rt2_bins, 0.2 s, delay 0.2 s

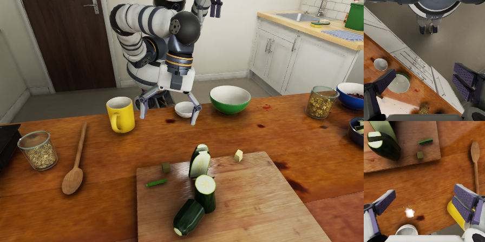R 416 -526 109, -7 -23 -97, -83 -52 19, 120. L 276 -55 276, 0 0 -100, 0 100 0, 120. Camera 706 -907 440, -44 69 -57, 84 55 1

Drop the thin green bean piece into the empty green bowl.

0 134 105 137 117 111 151 0 128 128 128 128 128 128 0
